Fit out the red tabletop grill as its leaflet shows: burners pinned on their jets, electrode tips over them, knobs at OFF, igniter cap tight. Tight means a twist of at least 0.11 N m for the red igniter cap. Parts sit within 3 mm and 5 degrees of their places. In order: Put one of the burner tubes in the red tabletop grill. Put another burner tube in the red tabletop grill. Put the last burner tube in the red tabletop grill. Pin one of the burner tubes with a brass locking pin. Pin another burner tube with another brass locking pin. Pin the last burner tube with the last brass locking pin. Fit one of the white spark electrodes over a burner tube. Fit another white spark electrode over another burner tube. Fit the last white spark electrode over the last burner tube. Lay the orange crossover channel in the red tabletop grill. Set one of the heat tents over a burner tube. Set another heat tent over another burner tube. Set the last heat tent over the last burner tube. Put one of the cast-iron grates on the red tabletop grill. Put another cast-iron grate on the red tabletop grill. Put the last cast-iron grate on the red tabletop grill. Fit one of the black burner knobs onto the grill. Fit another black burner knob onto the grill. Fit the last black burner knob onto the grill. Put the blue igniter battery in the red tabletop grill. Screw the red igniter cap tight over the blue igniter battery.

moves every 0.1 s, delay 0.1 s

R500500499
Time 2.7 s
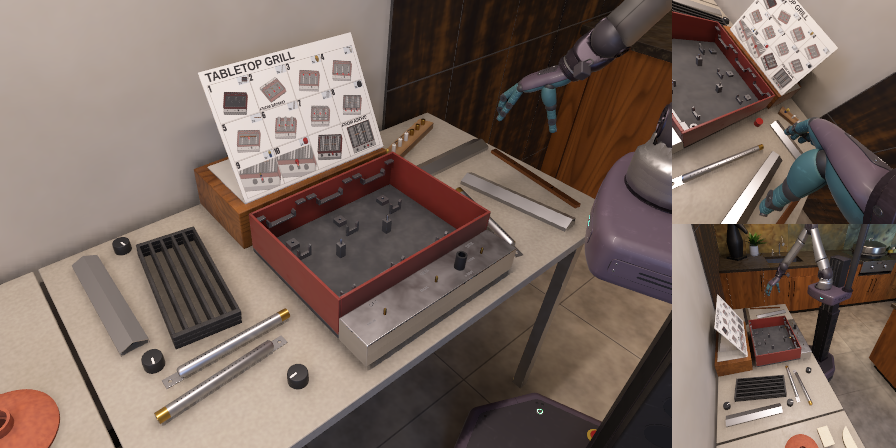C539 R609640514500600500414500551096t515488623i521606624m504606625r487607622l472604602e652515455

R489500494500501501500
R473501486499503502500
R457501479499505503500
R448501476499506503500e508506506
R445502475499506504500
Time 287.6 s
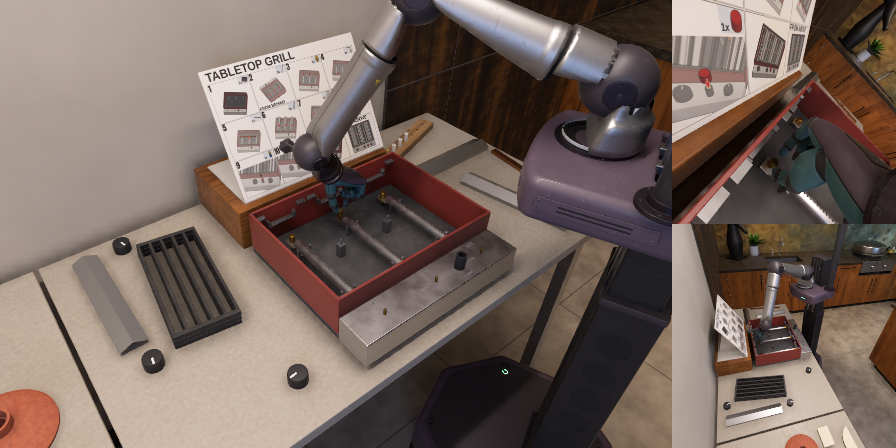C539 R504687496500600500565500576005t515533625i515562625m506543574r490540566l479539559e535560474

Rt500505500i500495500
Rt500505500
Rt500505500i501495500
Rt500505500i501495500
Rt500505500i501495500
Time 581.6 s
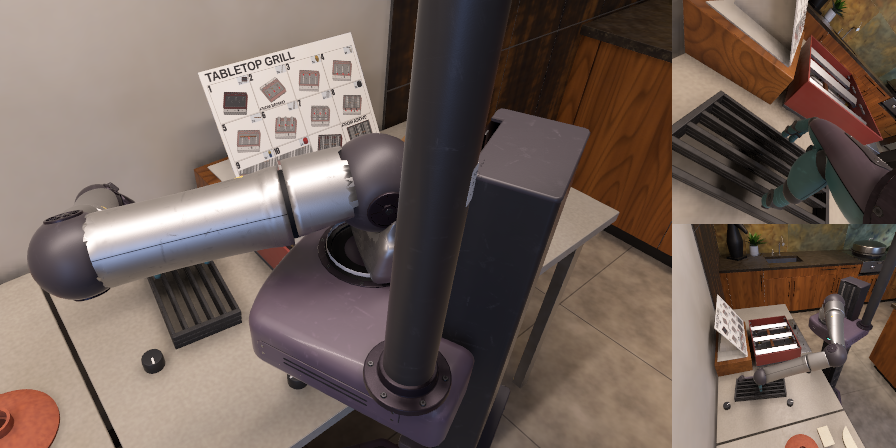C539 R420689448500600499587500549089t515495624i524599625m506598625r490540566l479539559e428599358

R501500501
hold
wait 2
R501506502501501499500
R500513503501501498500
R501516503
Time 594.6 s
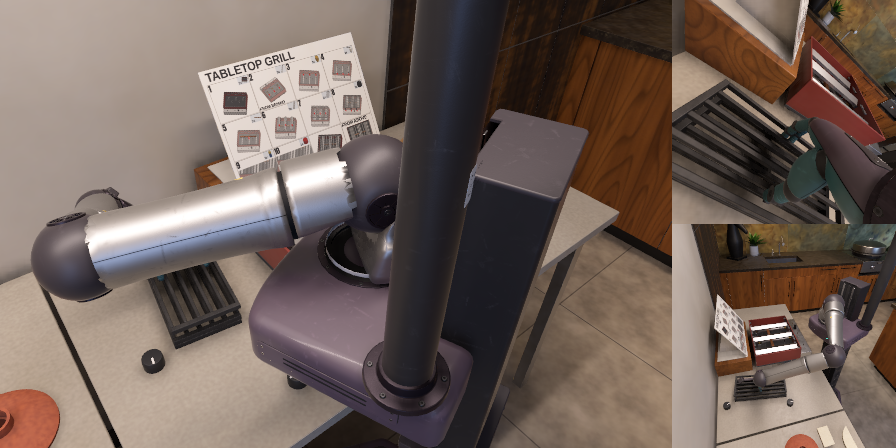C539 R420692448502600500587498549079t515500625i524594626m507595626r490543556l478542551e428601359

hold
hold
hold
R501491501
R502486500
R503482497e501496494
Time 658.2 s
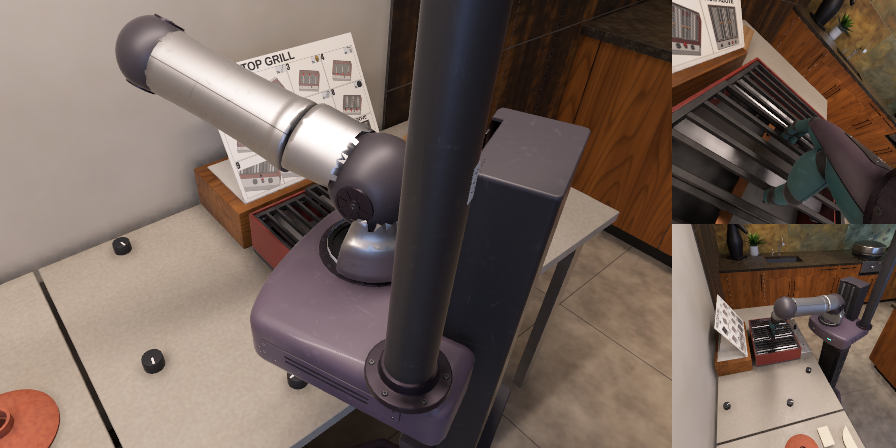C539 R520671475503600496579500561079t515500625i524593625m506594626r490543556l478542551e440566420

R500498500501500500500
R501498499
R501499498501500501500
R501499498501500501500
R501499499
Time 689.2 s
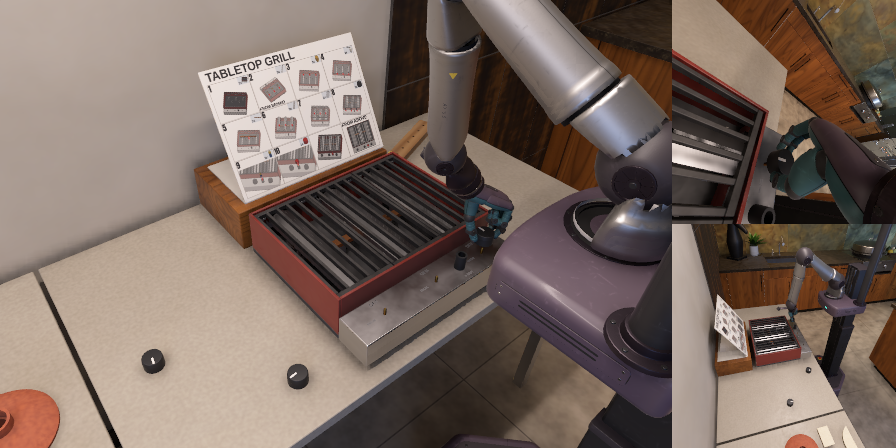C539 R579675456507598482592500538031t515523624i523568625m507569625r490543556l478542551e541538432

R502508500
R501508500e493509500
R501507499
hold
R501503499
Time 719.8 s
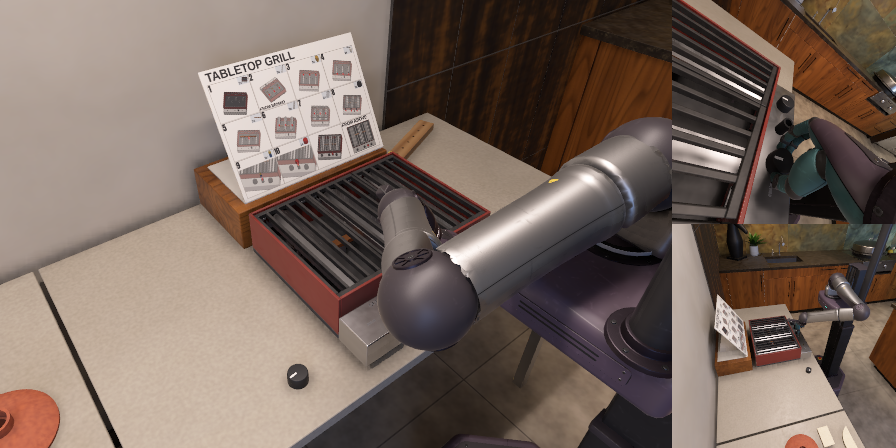C539 R552682434501600502591499541031t515523624i524569625m506569625r490543556l478541551e523596339

R501503500t504531489i498484495m500484494
R501503500
R501504500
R501504500
R501504500
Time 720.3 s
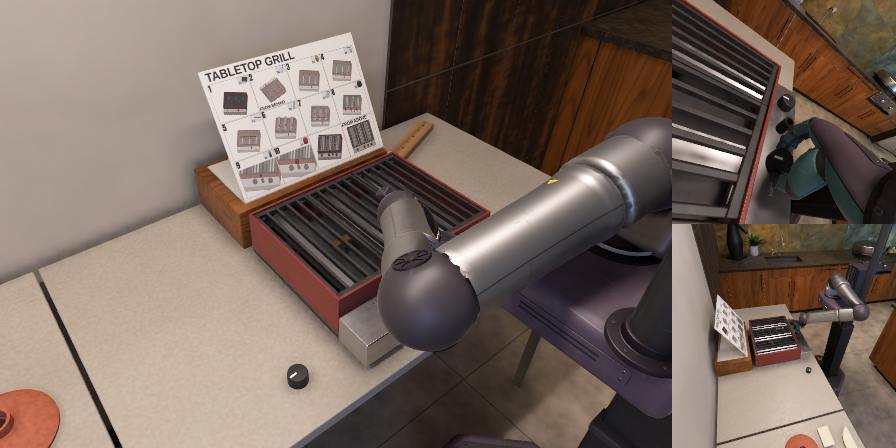C539 R552683434501600502591498541030t515523624i524568625m507568625r490543556l478541551e523596339

R501504500
R502505501
R502506501
hold
R501506500
R501506500i497486496m499487495
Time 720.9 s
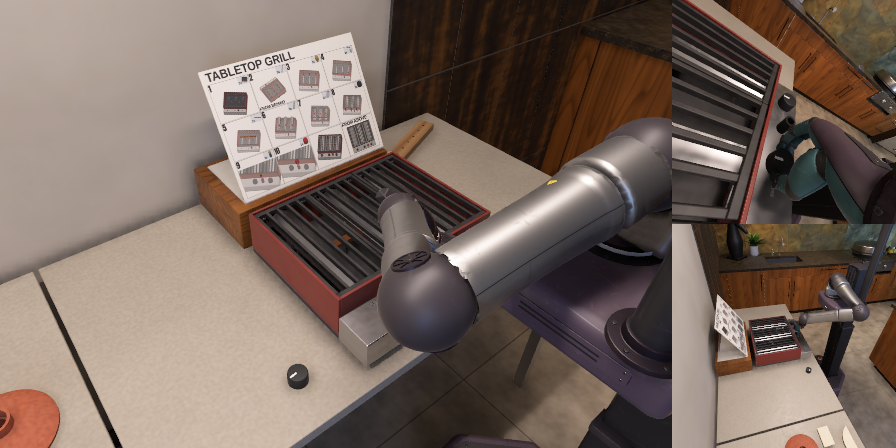C539 R552684434501600502591499541030t515522624i523568625m506567624r490543556l478541551e523597339

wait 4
R501504500
R501502500
R501501500
R502499500
R502498500
R502498500
R502497500
hold
hold
Rt502532489
hold
hold
R502499500t501517496i499492498m500493498
R501500500t501500500i500499500m500499500
Rt500498500i500502500m500502500
Rt500496500i500504500m500504500
Rt500494500i500509500m500509500r500499502l500499501
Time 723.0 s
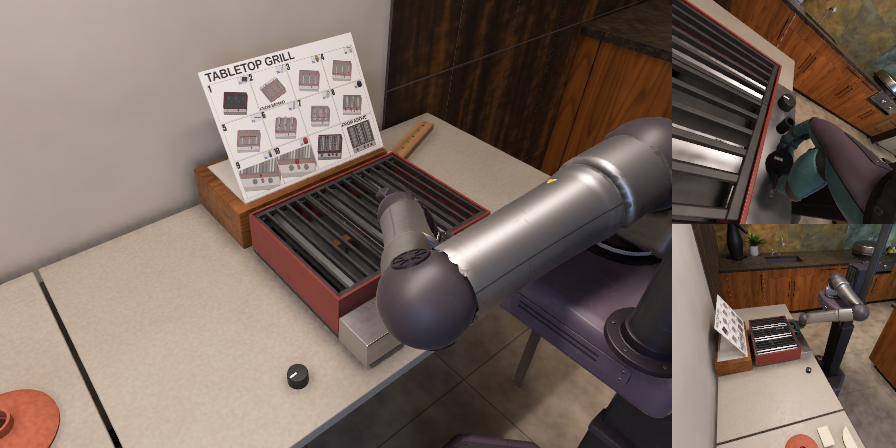C539 R552683434501600502591498541034t515520624i523569625m506568625r490543556l478541551e523596339

Rt500494500i500510500m500509500r500497503l500498505
Rt500497500i500505500m500506500r500499505l500499504
R501500500r500499503l500499503
Rt500501500r500501505l501499504
Rr500499505l501499504
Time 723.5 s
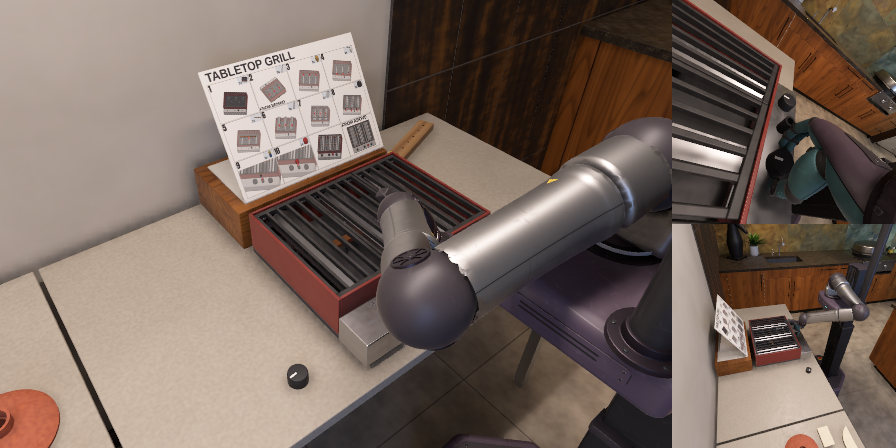C539 R552684434501600502591499541049t515514624i523578625m506578625r490541560l478540555e523596339

Rr500499505l501500504
Rl500500502
hold
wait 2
R502495500
R502490500e501496497
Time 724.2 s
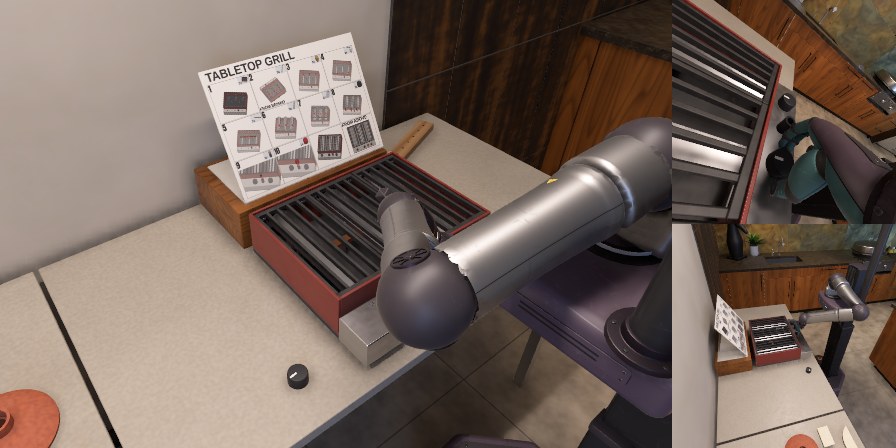C539 R552684434501600502591499541048t515515624i523578625m506578625r490540566l479539560e523596339

R502485501e501494497
R501483500t500499500i500502500m500502500e502493496
R497478497499498500500e504487492
R493474494499495500500e506479489
R494479495e500468496
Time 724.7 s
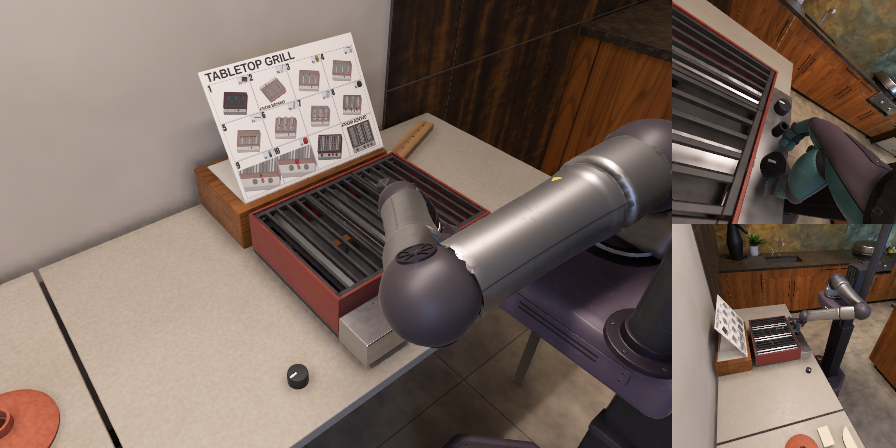C539 R551676434501600501590499543050t515515624i523579625m506580625r490540566l479539560e524591337

Re494458509
Re489451521
Re488450527
Re491452529
Re493455530
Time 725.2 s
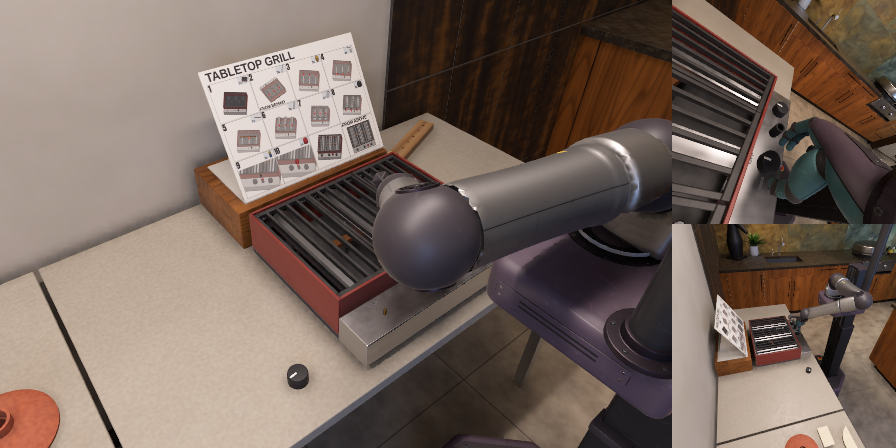C539 R550673433501600501589499545050t515514624i523579625m506580625r490540566l479539560e521577342

Re495458531
Re496461531
Re497465531
R500499499t500497500i500502500m500502500e499468530
R498491497499498501500e505467521
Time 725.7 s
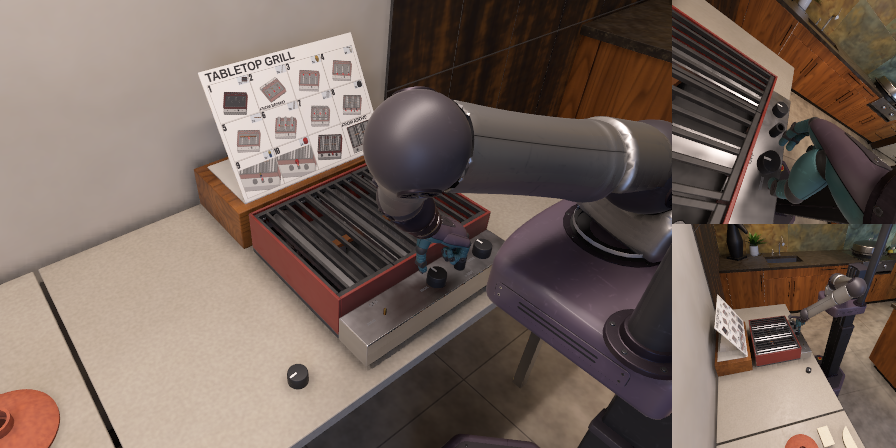C539 R550673433501600501589499545051t515514624i523580625m506580625r490540566l479539560e519558357

R494481494499495501500e512466506
R487480489499488501500
R478486482500482500500
R471493478500478500500
R467496476500476500500
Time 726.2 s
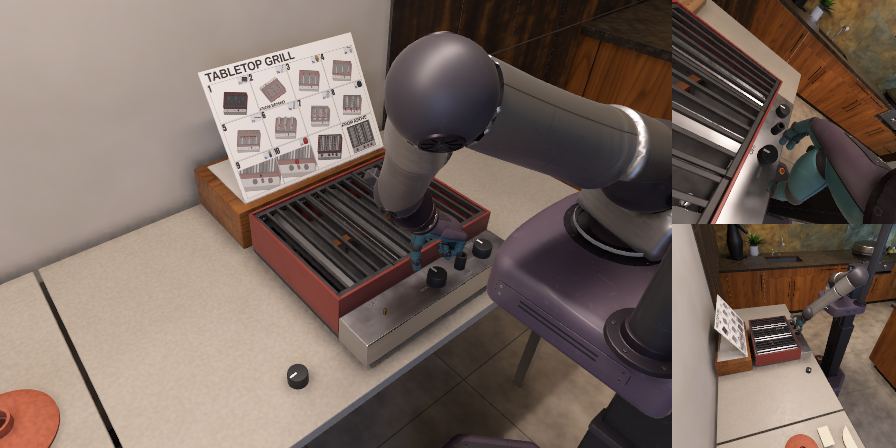C539 R544668428500600500581500559055t515512624i523581625m506582625r490540566l479539560e525548353

R466496476500476500500
R466497477500475500500
R466497476500475500500
R467497476500475500500
R466497476500475501500
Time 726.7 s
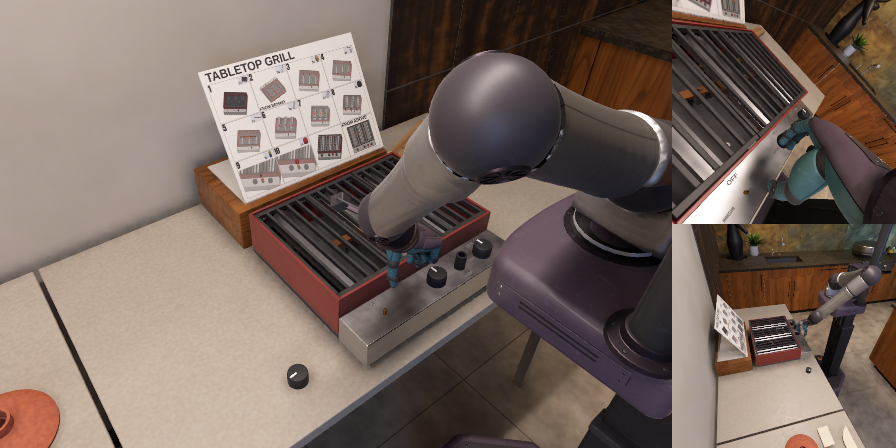C539 R531666420501600500559500581055t515512624i523581625m506582625r490540566l479539560e531547342

R466498476500475501500
R467500478500476501500
R469504480499477500500
R472506481500477500500
R473507482500478500500
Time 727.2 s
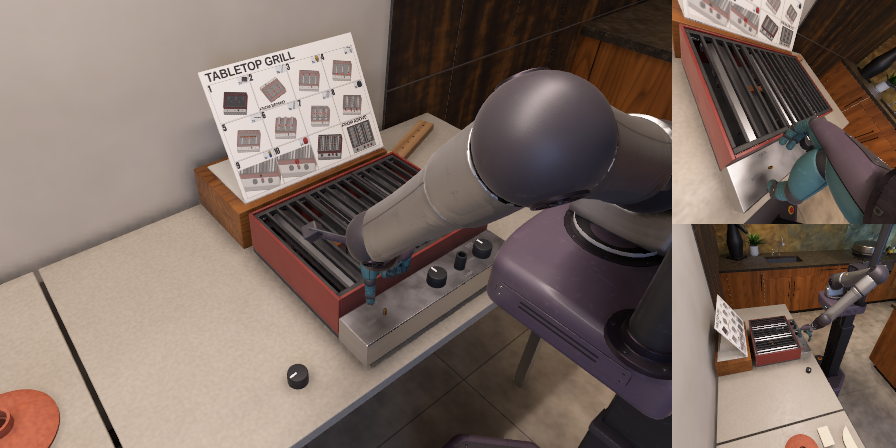C539 R517667411500600500528500596055t515512624i523581625m506582625r490540566l479539560e538547333

R473507482500478500500
R473507483500478500500
R473508483500477500500
R473508483500477501500
R473509483499478501500
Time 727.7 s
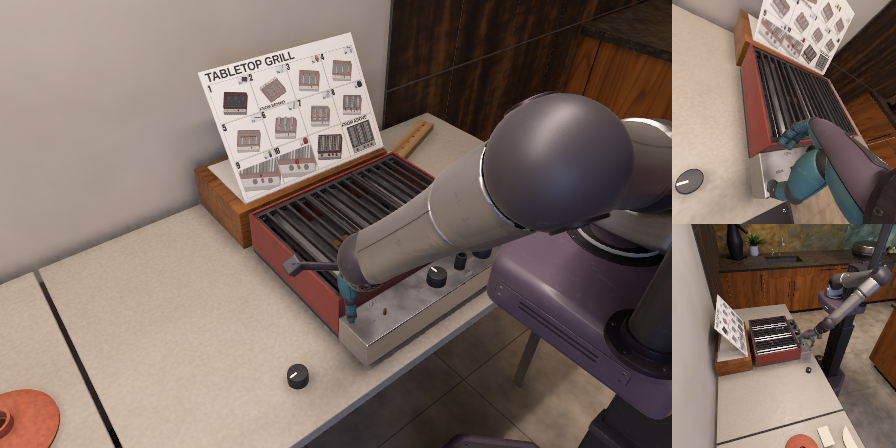C539 R506670404501600500497500600055t515512624i523581625m506582625r490540566l479539560e540549329

R473509483499478501500
R473509483500478500500
R473510483500478500500
R473517483500478500500
R473527484500479501500
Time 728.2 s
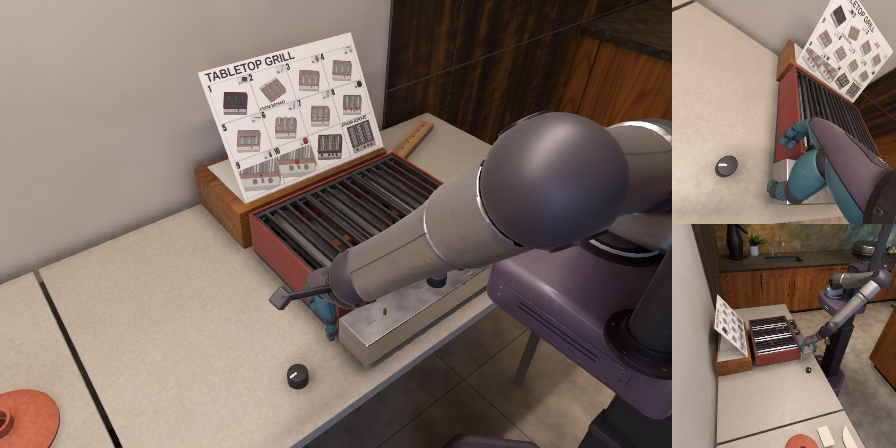C539 R495674397501600500467500594055t515512624i523581625m506582625r490540566l479539560e540552328

R474536484500479501500
R475541484500480501500
R480536487500485500500
R487529491
R493520495
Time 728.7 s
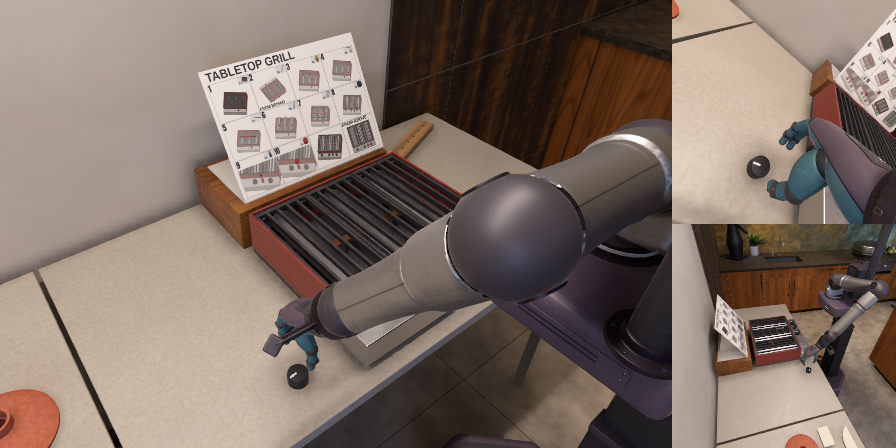C539 R484689391501600500443500582055t515512624i523581625m506582625r490540566l479539560e534567327

R497514498499499501500
R499508499
R500504500
hold
R501501500500500500500
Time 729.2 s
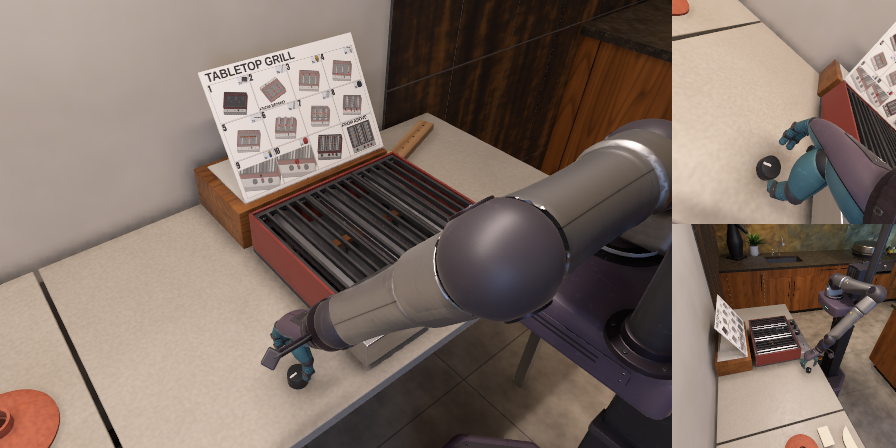C539 R483693390500600500442500581055t515512624i523581625m506582625r490540566l479539560e533570327

R501500500
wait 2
R502503500
R503508500
R503512500
R502514500
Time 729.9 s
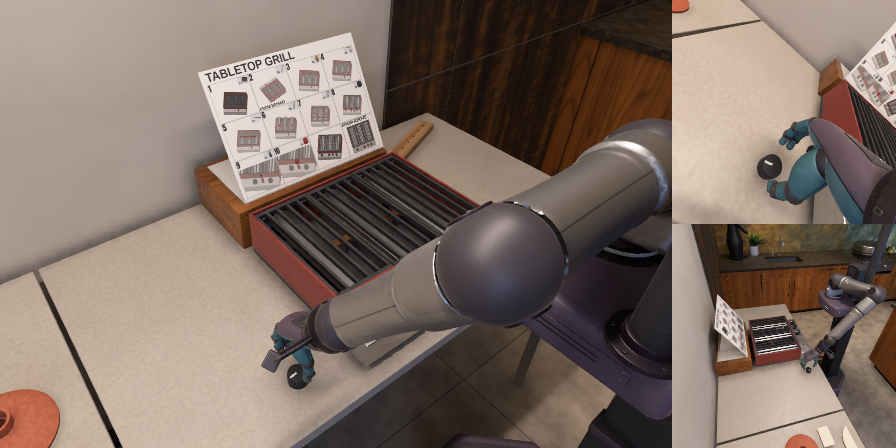C539 R483695390500600500442500581055t515512624i523581625m506582625r490540566l479539560e533573326

R502513500
R502513500
R501512500
R500511500
R501509500
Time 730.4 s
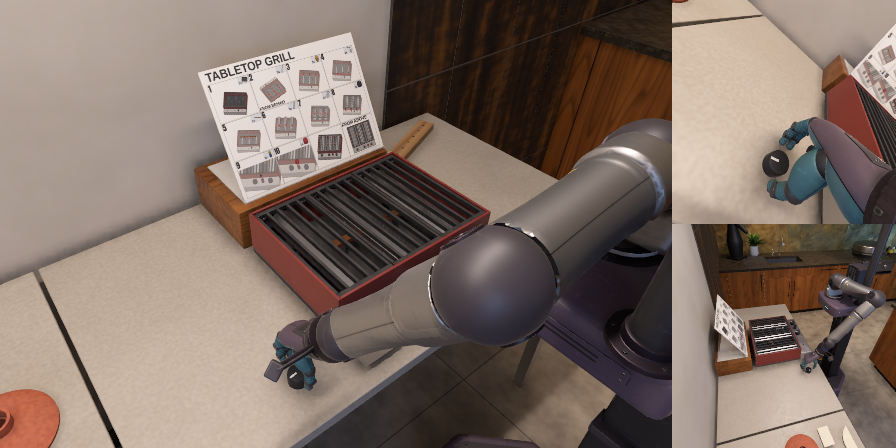C539 R483700390500600500442500581055t515512624i523581625m506582625r490540566l479539560e533577326

R501507500
hold
R500502500
hold
hold
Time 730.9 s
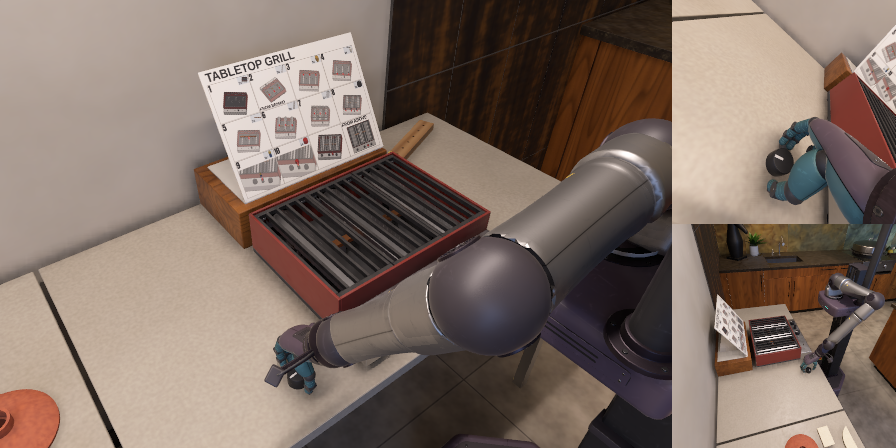C539 R483702389500600500442500581055t515512624i523581625m506582625r490540566l479539560e533580326

hold
Rt500507500i500494500m500494500
R501500500t500513500i500488500m500488500
Ri500488500m500488500
Rt500511500i500489500m500488500
Rt500503500i500492500m500491500
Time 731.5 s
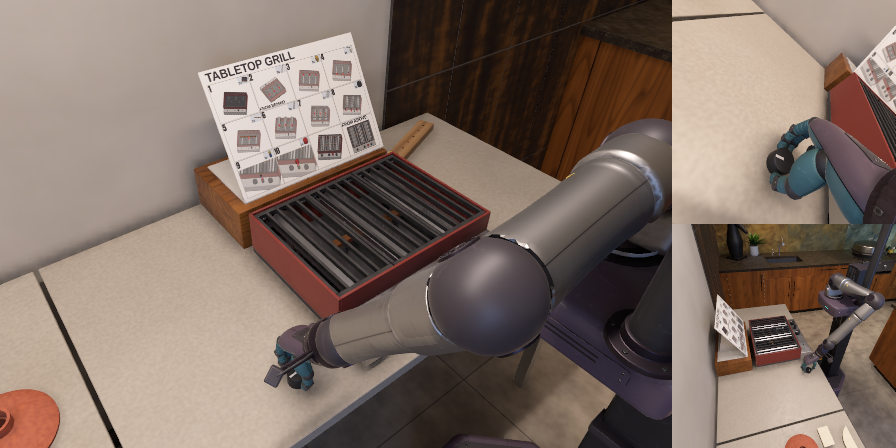C539 R483702389500600500442500581034t515522624i524571625m506571625r490540566l479539560e533580326

R501500501t501505499i500499500m500498499r500500499l500500499
Rt502515496i499497498m500496497r500500497l501500497
Rt503523494i499495498m499494496
Rt502520495i499492498m499492497r500500497
Rt501520495i499489498m500488497r500500497l501500497
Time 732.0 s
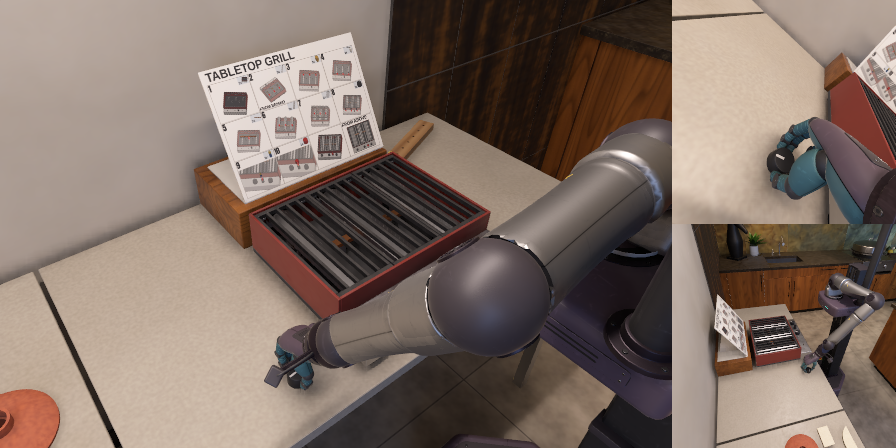C539 R483703390500600500442500581031t515524624i524570625m506570625r490540563l479539557e533580326

R501499500
Rr500500497
Rr500500497l500500498
hold
hold
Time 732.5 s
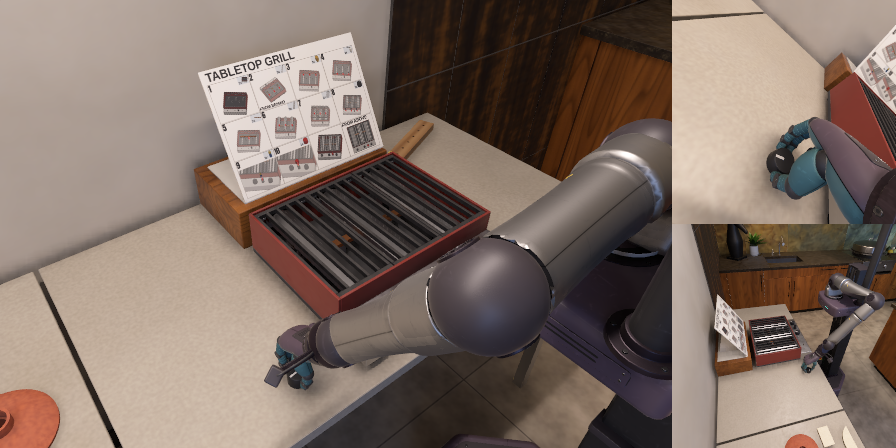C539 R483702390500600500442500581031t515524624i524569625m507570626r491540559l479539553e533580326

Rm499489496r499501498l500501499
hold
hold
R501496500r500501499l500501499
R501493500
R501489500
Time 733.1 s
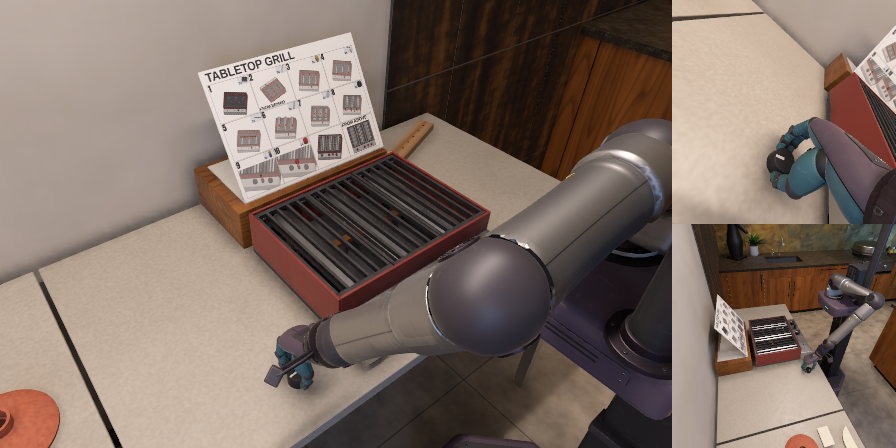C539 R483702389500600500442500581031t515524624i524569625m506570625r490541557l478541552e533579326

R501486500500501500500r500502499l500501499
R502475501500508500500
R503463502500515500500
R504454503500521500500
R505452504500524500500e510460502
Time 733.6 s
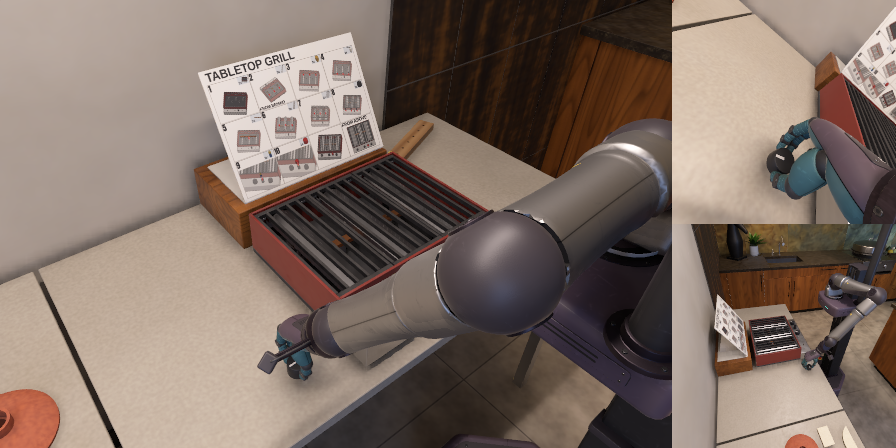C539 R483693390500600500450500586031t515524624i524569625m506570625r490543556l478542551e534573326

R509458506500525500500e509467502
R513467507500524500500e508475502
R516474507500523500500
R517478506500523500500
R519479506500524499500
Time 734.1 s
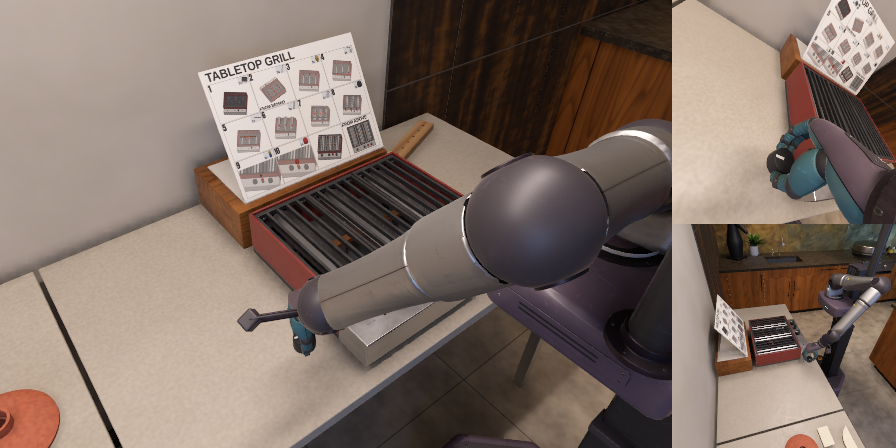C539 R488678392500600500484500599031t515524624i524569625m506570625r490543556l478542551e538559326

R519479506500524499500
R520479507500523499500
R520479507500523500500
R521484510500522500500
R522490512500522500500
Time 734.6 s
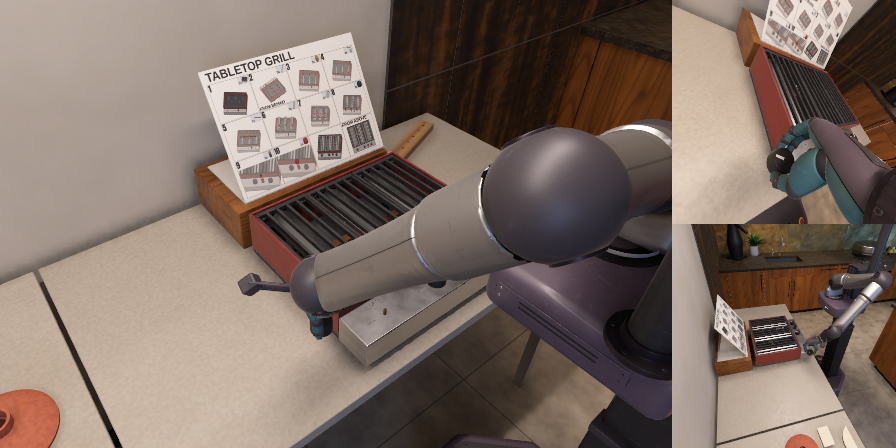C539 R495670394500600500514500599031t515524624i524569625m506570625r490543556l478542551e540554326

R524495515500522500500
R524497516500521500500
R525497516500521500500
R524497515500521499500
R524496515500521500500
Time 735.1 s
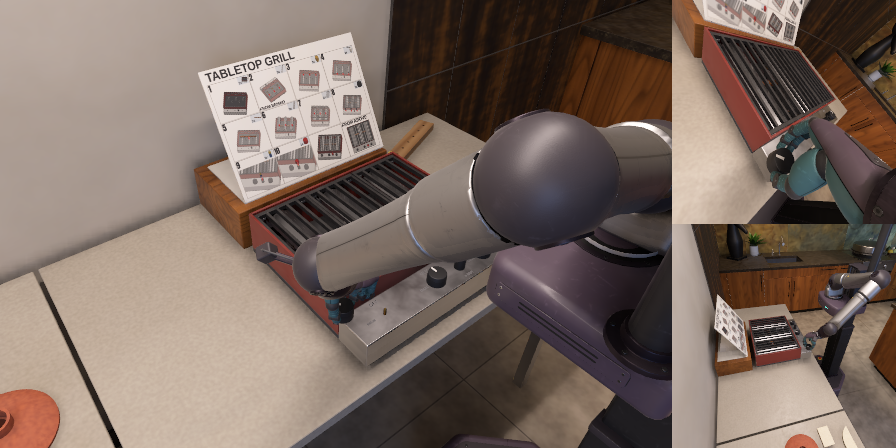C539 R504668400500600500542500591031t515524624i524569625m506570625r490543556l478542551e538553329

R524496515500521500500
R525496515500521500500
R525497516500521500500
R523499515500520499500
R522502515500519499500
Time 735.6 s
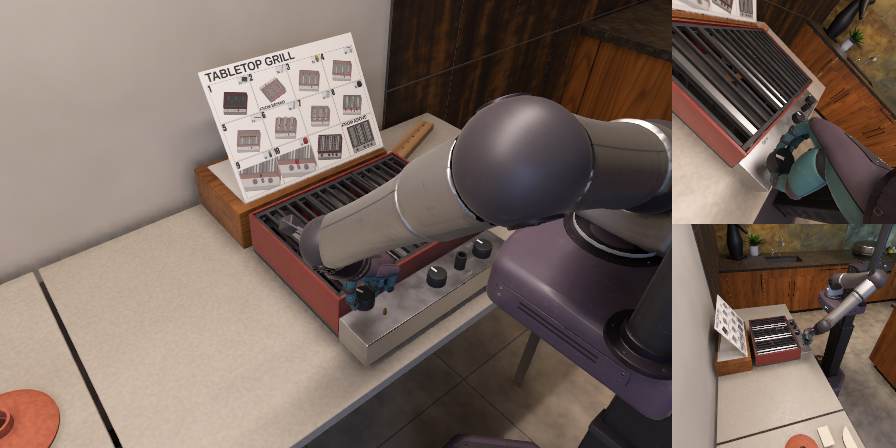C539 R515667406500600500569500572031t515524624i524569625m506570625r490543556l478542551e534552335

R521504514500518498500
R520506514500518498500
R519506514500518499500
R518507514500517499500
R514508510500512499500
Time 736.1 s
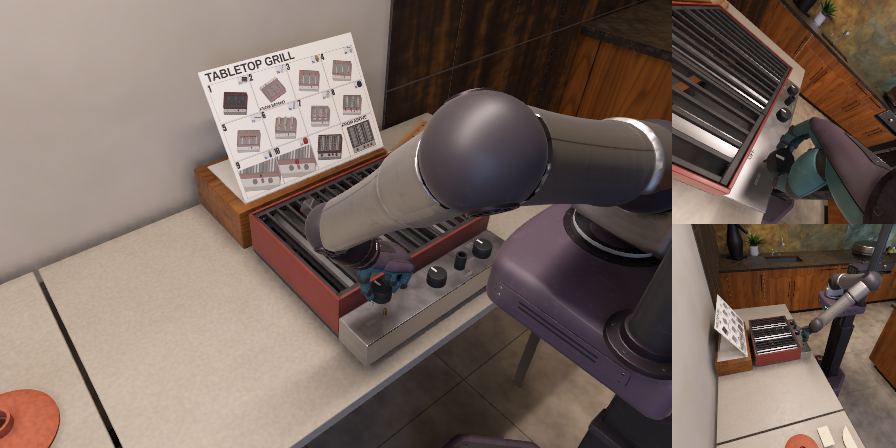C539 R522669412502600500585499553031t515524624i524569625m506570625r490543556l478542551e528554341

R509508506
R504507502
R502506501
hold
R501502500500500501500
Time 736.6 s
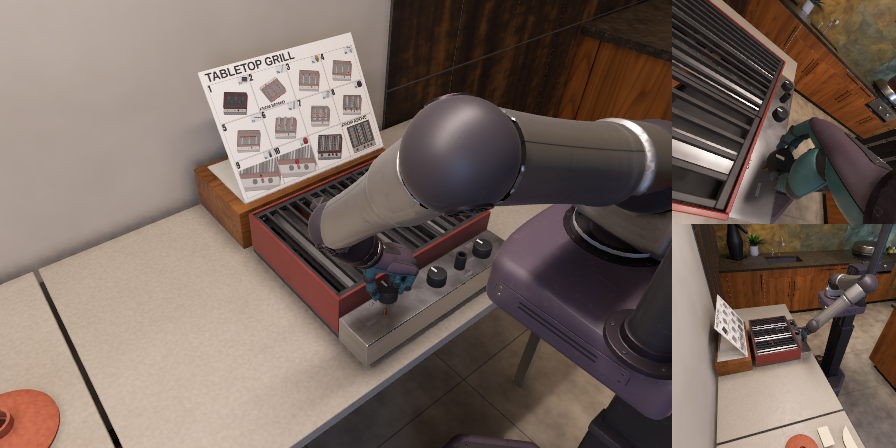C539 R524672413503600500588498548031t515524624i524569625m506570625r490543556l478542551e526557343

hold
hold
hold
R501504499500499500500
R501508499
R501511499499498501500
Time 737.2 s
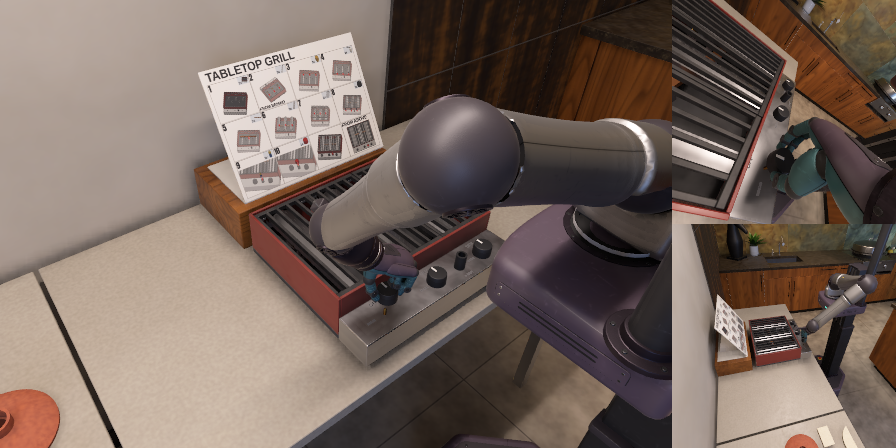C539 R524673413502600500587498548031t515524624i524569625m506570625r490543556l478542551e526557343

R501512500
R501512500
R501512500500500500500
R500510500
R501508500
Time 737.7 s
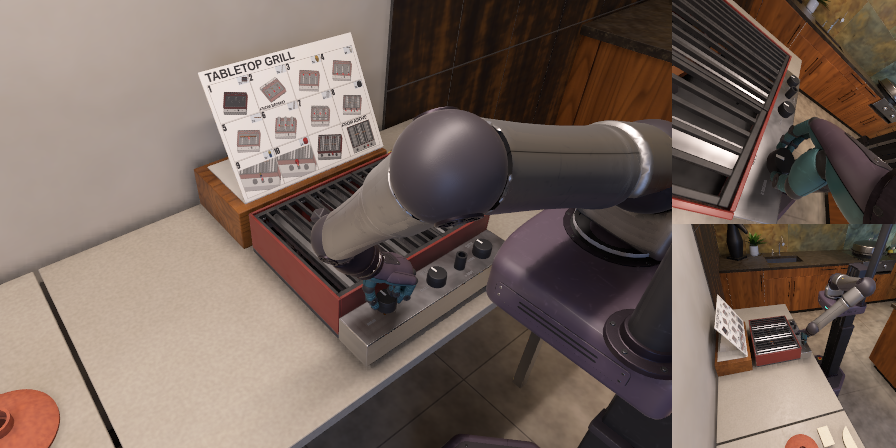C539 R524678413501600499587499549031t515524624i524569625m506570625r490543556l478542551e524560344

hold
R501502499
hold
R501500499
hold
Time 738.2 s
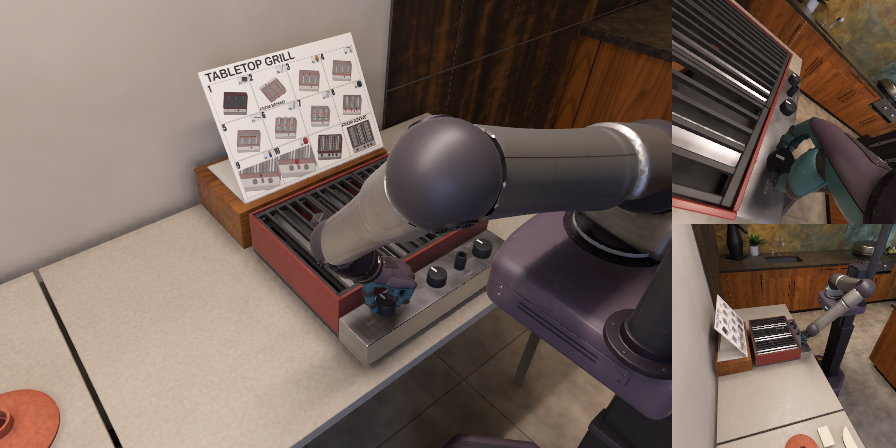C539 R524680413502600499587499549031t515524624i524569625m506570625r490543556l478542551e524562344

hold
R501501501
R501502501
R501503501
R501503501
R501503500
R501503500
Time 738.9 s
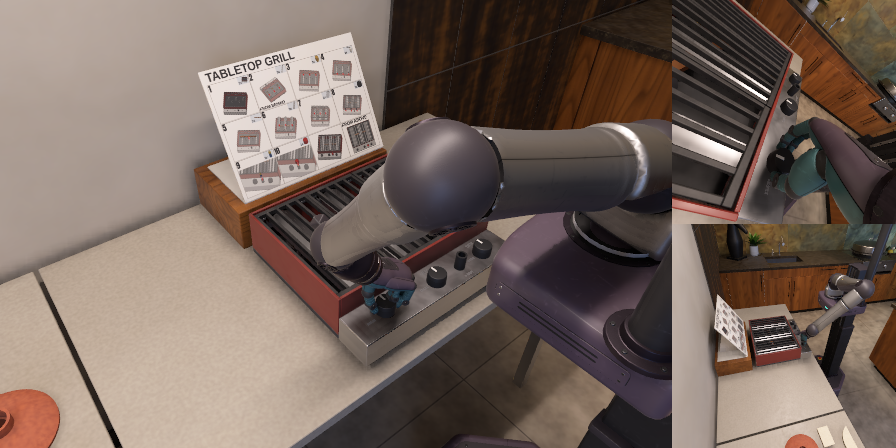C539 R524681413502600499587499549031t515524624i524569625m506570625r490543556l478542551e523563344

hold
Rt500520495i498489497m500489496
R501501500
hold
hold
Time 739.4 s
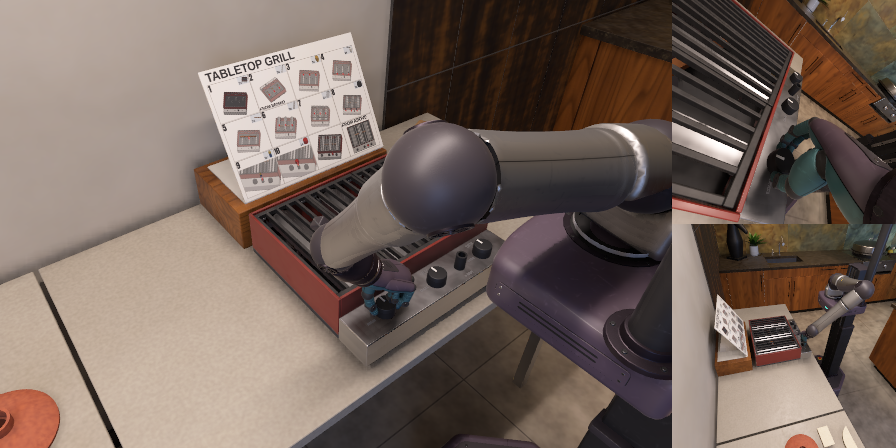C539 R524682413502600499587499549031t514524624i524568625m506570625r490543556l478542551e523563344

hold
R502501499t502524493i498488496m500487495
R502502499t503528491i498486496m500485494
R502503499t503529491i498485496
R501504499t503529490m499485494
R501504500
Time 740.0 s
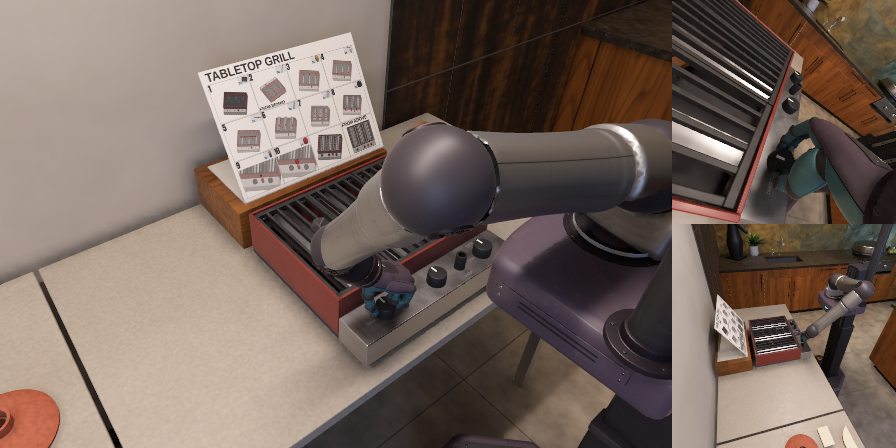C539 R524683413502600499587499549030t514524624i524568625m507569625r490543556l478542551e523564344

R501504499
R501504499
R501504499
R501505499
R501506499
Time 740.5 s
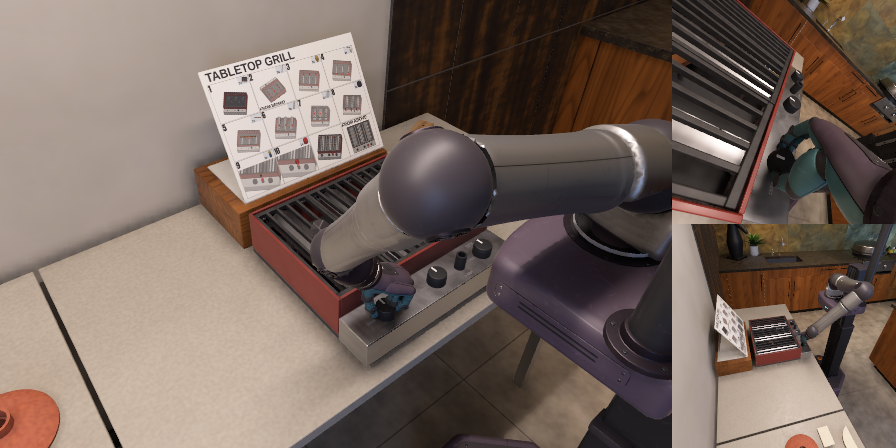C539 R524684413502600500587499549030t514524624i524568625m506570625r490543556l478542551e522565344

R501506499
R501506499
hold
R501506499
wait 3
R501504499
R501503499
R501501499
R501499499
R501498499
R501497499
hold
hold
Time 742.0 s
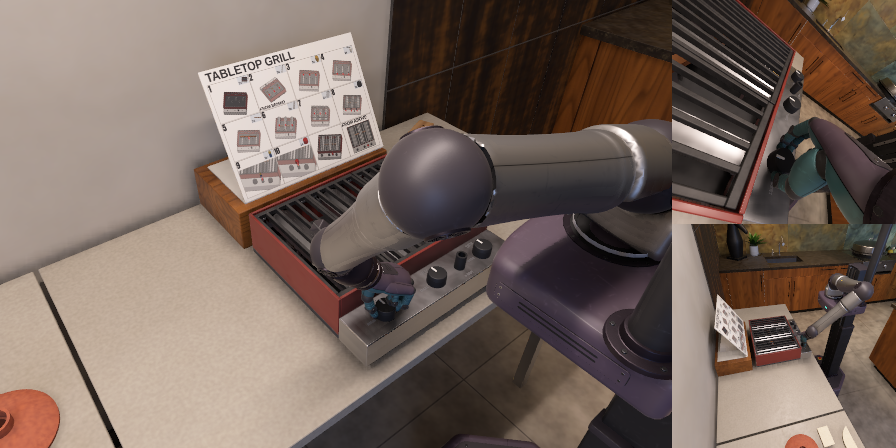C539 R524684413502600499587499549030t514524624i524568625m506570625r490543556l478542551e522565345

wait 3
R501499499t502515496i499493498m500492497
R501500499t499500500i500499500m500499500
Rt500498500i500502500m500502500
Rt500496500i500504500m500504500
Rt500492500i499509500m500509500r500499502l500499501
R501500500t500491500i499509500m500509500r500497503l501498505
Rt500495501i500506500m500504500r500498506l500499504
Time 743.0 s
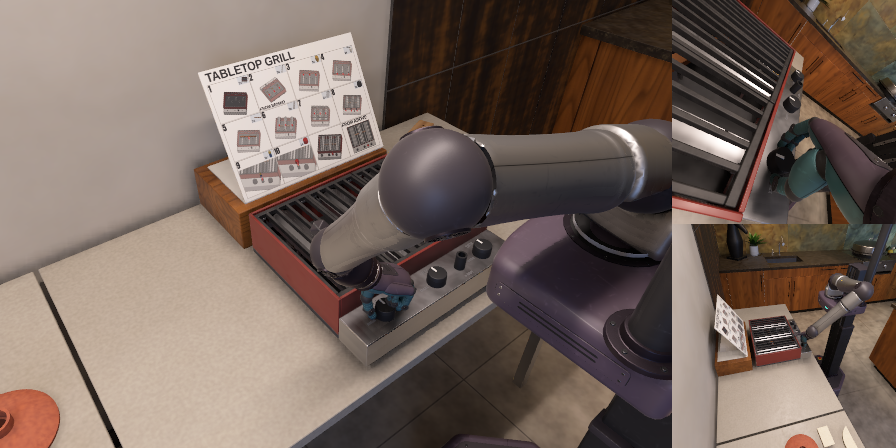C539 R524684413502600499587499549043t514518624i524575625m507577625r490542557l478541551e522565344

Ri500501500r500499504l501498504
Rr500500503l500499505
Rr500500502
Rr500500502
Rr500500502
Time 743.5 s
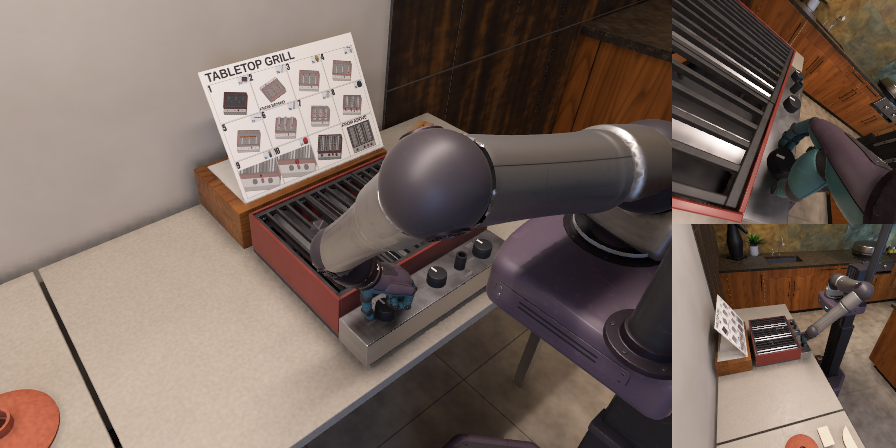C539 R524684413502600499587499549049t514515625i524578625m507579625r490540564l478539559e522565345

Rr500500502
Rr500500502
Rr500500502
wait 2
R501486500
R502472501
R502460501
R502458501
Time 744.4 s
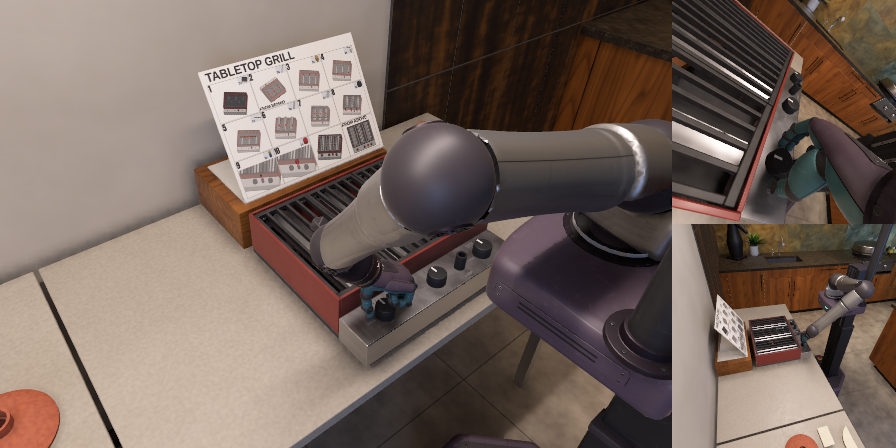C539 R524681413501600499587499549049t514515625i524578625m507579625r490540566l478539559e523562344

R502463500
R501470500
R501480500
R501488500
hold
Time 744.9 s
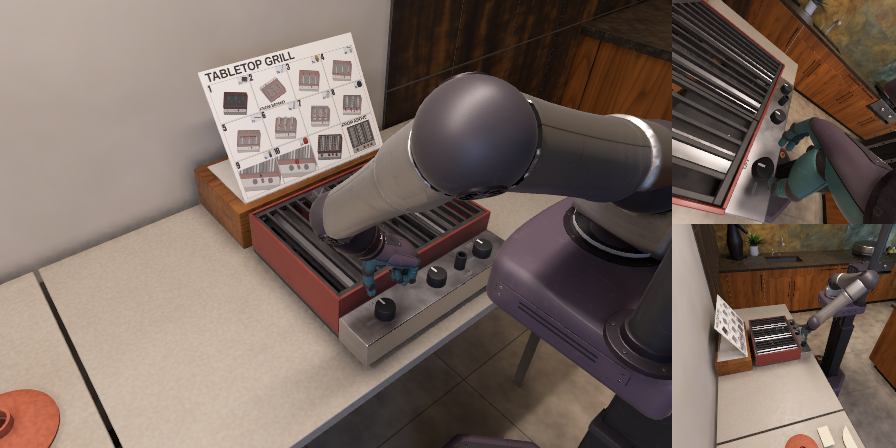C539 R524666413501600499587499549049t514515625i524578625m507579625r490540566l478539559e529551343

hold
R501499500
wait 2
R506497518500494500500t501501500i500499500m500499500
R510495535500488500500t501502500
R515493551500483501500t501506499i500497499m500497499r500500499
